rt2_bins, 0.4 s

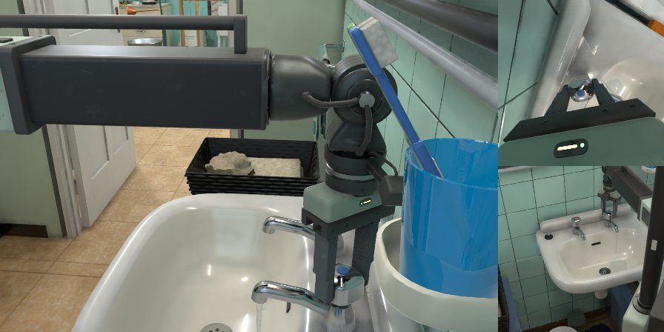R 577 547 129, 0 0 -100, -12 -99 0, 51. Camera 879 150 508, -72 57 -40, 62 78 0

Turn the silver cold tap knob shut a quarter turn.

0 128 128 128 128 128 72 150
